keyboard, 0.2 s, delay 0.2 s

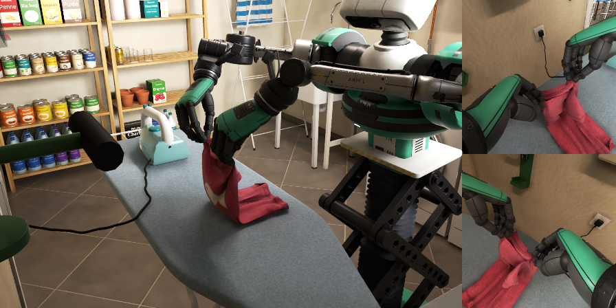R -66 329 902, 22 93 -29, -71 -4 -70, 0, tips 16 43 122, 22 57 125, 5 55 124, -12 51 122, -28 53 109. L -9 331 809, -11 93 34, 97 2 26, 0, tips 16 -45 122, 21 -58 125, 4 -54 124, -12 -52 121, -28 -54 109. Base. Camera 1388, -1 38 92, 100 2 0

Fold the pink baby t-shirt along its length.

-
